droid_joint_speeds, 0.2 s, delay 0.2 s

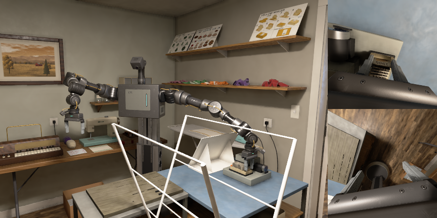R joints 113 27 -118 88 -73 21 150, 580 -255 1146, 0 0 -100, 0 -100 0, 110. L joints 57 74 -120 31 -39 43 -58, 241 851 898, 0 -1 -100, 79 -61 1, 49. Torso joints 873. Base. Camera 1836 760 1502, -94 -30 -14, -30 95 0

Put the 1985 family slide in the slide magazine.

[0.00, 0.01, 0.00, 0.01, 0.00, 0.00, 0.00, 0.00, 0.01, 0.02, 0.01, 0.03, -0.01, -0.02, -0.01, 0.42, 0.000, 0.000, 0.000, 0.00]
